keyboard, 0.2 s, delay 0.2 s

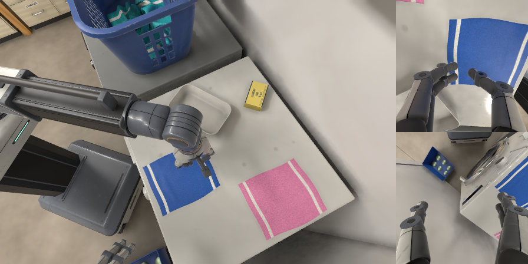R -214 484 -139, 0 100 0, 33 0 95, 126, tips 0 -75 146, 12 74 147, -12 74 147. L -50 597 145, 2 100 -2, -89 1 -46, 18, tips 0 20 144, 12 -16 145, -12 -15 145. Camera 1508, -7 93 36, 100 7 0

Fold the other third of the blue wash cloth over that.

L> d5 f3 s1 x4 thumb 0 4 3 index 0 -3 1 middle 0 -3 1
